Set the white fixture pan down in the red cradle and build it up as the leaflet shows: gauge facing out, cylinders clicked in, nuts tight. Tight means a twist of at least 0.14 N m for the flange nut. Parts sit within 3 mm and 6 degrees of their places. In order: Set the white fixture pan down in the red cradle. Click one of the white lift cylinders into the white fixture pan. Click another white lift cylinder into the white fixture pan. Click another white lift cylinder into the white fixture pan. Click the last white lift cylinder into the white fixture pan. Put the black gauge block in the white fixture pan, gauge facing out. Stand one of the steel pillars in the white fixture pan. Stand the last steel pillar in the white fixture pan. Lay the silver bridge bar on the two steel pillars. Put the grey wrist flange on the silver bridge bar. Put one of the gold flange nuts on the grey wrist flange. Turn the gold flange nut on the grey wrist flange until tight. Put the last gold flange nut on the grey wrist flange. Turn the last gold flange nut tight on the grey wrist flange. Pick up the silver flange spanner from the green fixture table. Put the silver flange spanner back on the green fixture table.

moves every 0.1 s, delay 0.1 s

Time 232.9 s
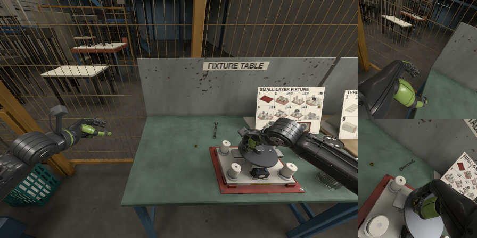C536 R572611347500600500522500598002t514538624i524555625m505556625r490540558l479540553e621579270 L422586354561557555567500426063t515492624i524414626m506414625r490460566l479461559e373590248

R501498500500506500500i497490496r500502499l500501499
hold
hold
R501498500500523500500t503511496i499495498m501495497
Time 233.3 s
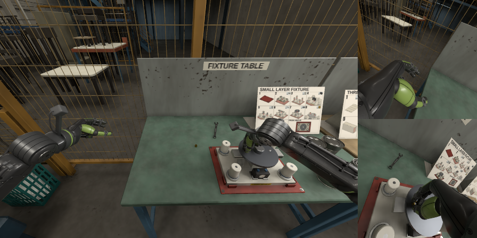C536 R572611347500600500539500592002t513538624i524554625m505556625r490542556l478541551e618581273 L422586354561557555567500426063t515492624i524414626m506414625r490460566l479461559e373590248

R501498500500538500500t500499500i500499500m500499500r500499500
R501498500500508500500t500498500i500502500m500502500
R501499499500468500500t501496500i500505500m499503500
R502499497499449500500t503494500i500511500m500508499r500499502l500499502e531481463
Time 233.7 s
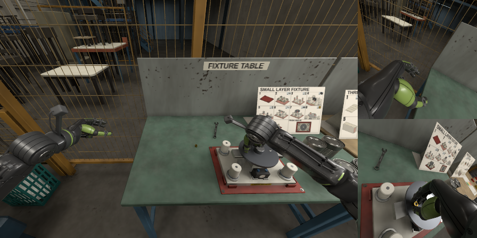C537 R573611347500600500561500580007t511535624i524554625m505558626r490541556l478541551e614584278 L422586354561557555567500426063t515492624i524414626m506414625r490460566l479461559e374590248

R502499497499446500500t503493500i500510500m501506500r500501504l500499503
R501499498500448500500t502496500i499506500r500499505l501498504e519479473
R500499499501451501500t502501500i499499500m501500500r500499508l501499505
R500499500500454501500t501506500i500496500m501495500l501499506
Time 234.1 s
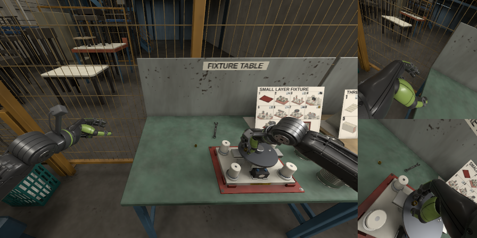C536 R573611347501600499488501599022t514528624i524565625m506565625r490541560l478540554e624575265 L422586354561557555567500426063t515492624i524414626m506414625r490460566l479461559e373590248

R501499499500455501500i500496500l500500504
R501498499500455501500i500496500m500495500
R501499499500453501500t500503500i500495500m500495500
R500499500500450501500t500503500i500501500m499500500
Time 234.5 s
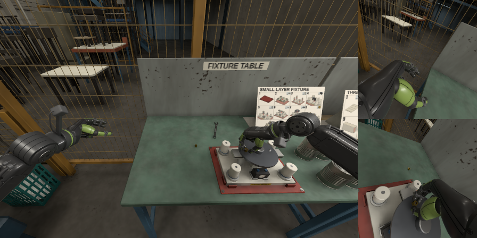C536 R573611347501600500428501569012t515534624i524561625m507561625r490540566l479539559e624574265 L422586354561557555567500426063t515492624i524414626m506414625r490460566l479461559e373590248

R500499499500447500500i500501500m500501500
R500499499500451500500
R500499499500488500500t500505498i499494499m500494498r500500499l500500499
R500499498500530499500t501514495i498490497m500490496r500500497l500500497e517496477
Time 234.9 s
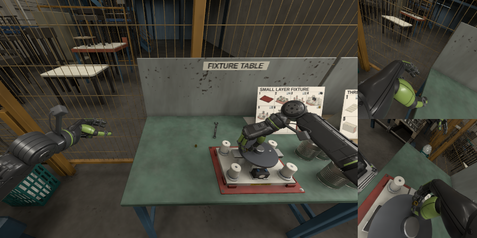C536 R573611347500600500400500501010t515536624i524561626m506561626r490540566l479539560e615577280 L422586353561557555567500426063t515492624i524414626m506414625r490460566l479461559e373590248

R500499497501549499500t502521491i498488496m499488495l501500497
R500499497501551500500r500500497
R500499499501549501500r500500497l501501498
R499499500501546500500t504517494m500487494r500500497l501501498
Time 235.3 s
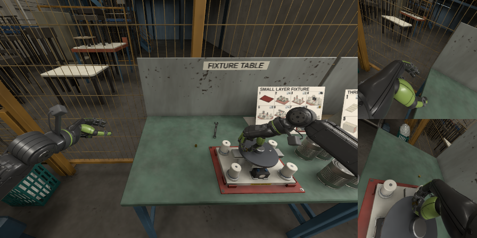C536 R573610347501600500417501555004t514539623i523556625m506559626r490540563l479539557e623575268 L422586353561557555567500426063t515492624i524414626m506414625r490460566l479461559e373589248

R498499500501545500500r500500497l500500498
R499499501501545500500t506516494r500500497l500500498
R500499501501546501500t508517494i498494498m499486493l500500498
R500501500500550501500t506516494i498494498m499488494r500501498l500501498
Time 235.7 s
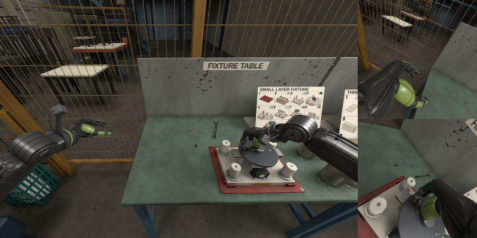C536 R573610347501600500471500596000t511541622i523553623m506559626r490540560l479540554e625573264 L422586354561557555567500426063t515492624i524414626m506414625r490460566l479461559e373590249

R501503500500552500500
R502502500500537500500
R503502499500515500500r499501499l500501499
hold
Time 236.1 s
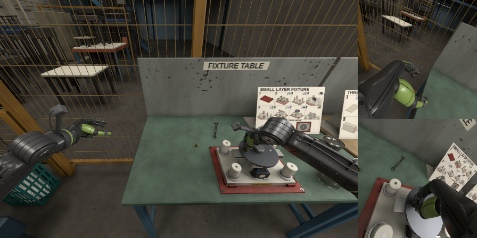C536 R572609347500600501536499593000t510544621i522549623m505558625r491541558l479541552e620578273 L422586354561557555567500426063t515492624i524414626m506414625r490460566l479461559e374589248

hold
R502503498r500501499
Rt507509496i500500499m500492496r500501501l500500501
Rt506497500i501508501m501500498r500500502l501498503
Rt505487503i502514503m501506500r500499507l500499505
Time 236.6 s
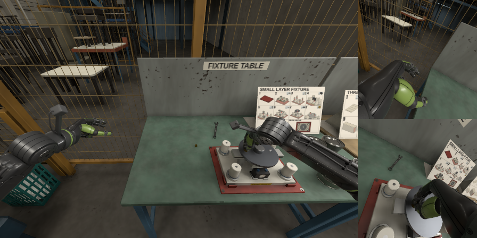C536 R572609347500600502539498592000t510544621i522550623m506558625r490542557l478541551e619579273 L422586354561557555567500426063t515492624i524414626m506414625r490460566l479461559e373589248

Rt504485503i501514503m500508501r500499505l501498506
Rt503483504i501510502l500499505
Rt503484503i500503500r500500502
Rt501495501m500501500r500500502
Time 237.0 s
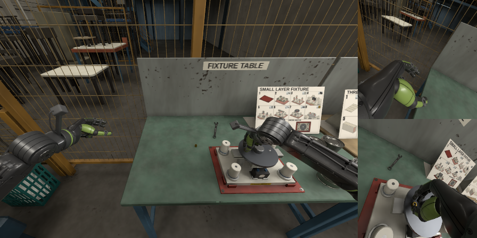C536 R572610347500600501539499592019t515531624i524565626m506565625r490541563l479539558e619579273 L422586354561557555567500426063t515492624i524414626m506414625r490460566l479461559e373589248

R500499498499498500500t499501500m500499500r500500502
R501499498499481500500t499503500m500499500
R501499499499460500500t499503500r500499501
R502499498500451500500
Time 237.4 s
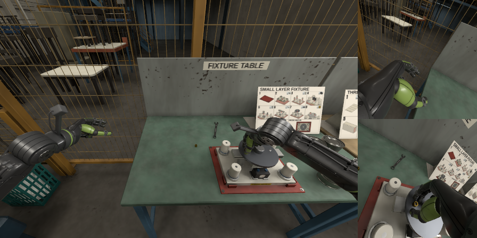C536 R572610347500600500528500596023t515527625i524565625m506565625r490541565l478539559e621578271 L422586354561557555567500426063t515492624i524414626m506414625r490460566l479461559e373589248

R502498498501451500500r500500501
R501498499501462501500e507490489
R500497501501481501500
R500498500
